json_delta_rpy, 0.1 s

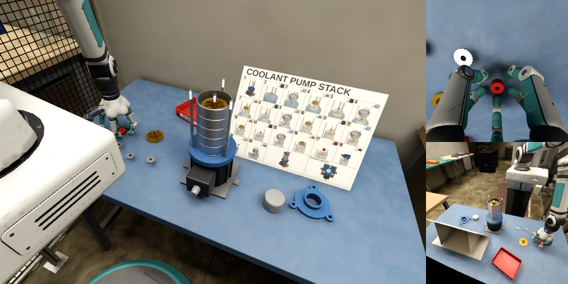R 461 303 16, -1 0 -100, 85 53 -1, 45, tips 0 -30 146, 29 -10 146, 18 25 146, -18 25 146, -29 -9 146. Base. Camera 34 -304 584, 66 33 -68, 48 -88 3

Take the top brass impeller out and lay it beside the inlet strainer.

{"arm": {"position": {"x": 0.1, "y": -0.2, "z": 12.8}, "grip": 0.25, "thumb": {"thumb_x": 0.0, "thumb_y": 2.8, "thumb_z": 0.0}, "index": {"index_x": -2.2, "index_y": 0.5, "index_z": 0.0}, "middle": {"middle_x": -1.8, "middle_y": -2.7, "middle_z": 0.0}, "ring": {"ring_x": 1.8, "ring_y": -2.3, "ring_z": 0.0}, "little": {"little_x": 2.2, "little_y": 0.6, "little_z": 0.0}}}
